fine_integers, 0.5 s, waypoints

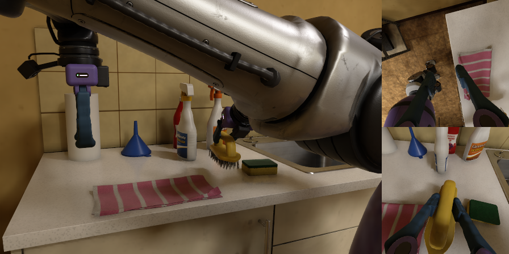R 562 132 120, 78 1 -63, -11 -98 -15, 24. L 383 502 185, 0 0 -100, 100 5 0, 45. Camera -151 501 287, 92 -35 -17, -35 -94 1
56243,13233,12025,-27458,2493,-13104,2431,38318,50194,18533,21672,22717,1,4454

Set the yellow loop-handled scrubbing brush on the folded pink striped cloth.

54705,20592,13652,-25554,-5233,-10758,1438,38319,50192,18533,21682,22717,-2,4454
